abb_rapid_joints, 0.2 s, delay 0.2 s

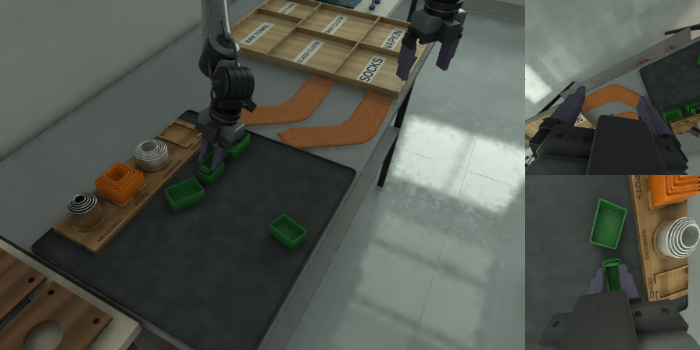R joints -22 18 16 96 -17 -78 60, 276 -494 67, -5 -31 -95, -79 -57 23, 27. L joints 13 -6 -43 101 11 -115 33, 390 -38 271, 0 0 -100, 0 -100 0, 94. Torso joints 635. Base. Camera 992 -665 744, -65 28 -71, 39 92 0
T_ROB_R: MoveAbsJ [-21.8,17.7,16.2,95.8,-17.5,-77.6,60.4], vmax, fine, tool0;
T_ROB_R: g_MoveTo 26.6;
T_ROB_L: MoveAbsJ [13.1,-5.9,-42.9,101.0,10.9,-115.1,33.1], vmax, fine, tool0;
T_ROB_L: g_MoveTo 94.0;
Set_torso [635.2];
Set_base [0.0,0.0,0.0];

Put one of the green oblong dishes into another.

T_ROB_R: MoveAbsJ [-24.8,16.7,17.9,97.3,-16.8,-70.4,60.5], vmax, fine, tool0;
T_ROB_R: g_MoveTo 18.7;
Set_base [0.1,0.0,0.0];
